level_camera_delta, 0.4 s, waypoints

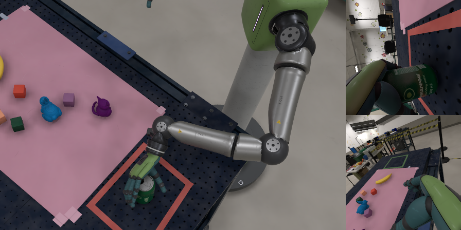R -21 1142 1128, -44 52 -73, -84 3 53, 96, tips 15 -12 123, 21 106 124, 4 106 125, -13 107 122, -28 104 102. L 48 1329 473, 30 63 -72, 91 2 41, 96, tips 15 9 124, 21 -103 125, 4 -103 125, -13 -104 122, -28 -101 104. Camera 1390, 8 86 50, 100 -10 0

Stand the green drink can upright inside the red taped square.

L493488518t500500500i500500500m500500500r500500500l500499500
